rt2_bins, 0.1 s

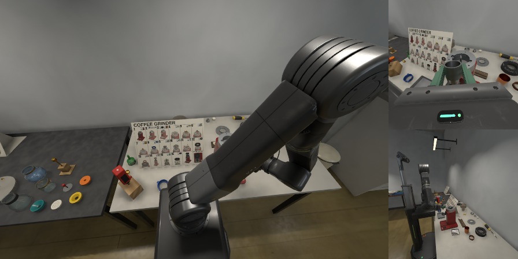R 271 -256 281, 81 48 -34, 51 -86 0, 40. Base. Camera -91 -9 816, 69 -6 -72, -8 -100 0

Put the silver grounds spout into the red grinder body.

0 128 131 122 135 116 129 174 128 128 128
